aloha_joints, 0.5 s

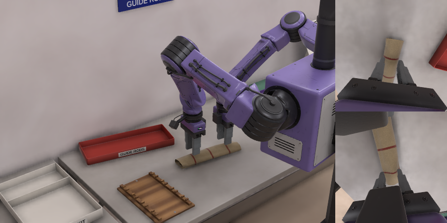R joints 104 19 53 104 -65 -66 21, 435 -52 857, 0 0 -100, 96 -27 0, 35. L joints 117 9 35 99 -47 -48 -32, 472 82 857, 0 -1 -100, 96 -27 0, 35. Torso joints 782. Base. Camera -582 1209 1815, 64 -61 -46, -70 -72 -2
[2.040, 0.159, 0.608, 1.721, -0.812, -0.835, -0.552, 0.38, 1.815, 0.340, 0.931, 1.810, -1.139, -1.149, 0.373, 0.38, 0.782, 0.000, 0.000, 0.000]

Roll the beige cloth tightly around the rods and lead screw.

[1.935, 0.119, 0.617, 1.572, -0.797, -0.855, -0.599, 0.26, 1.746, 0.326, 0.920, 1.700, -1.158, -1.129, 0.293, 0.25, 0.781, 0.000, 0.000, 0.000]
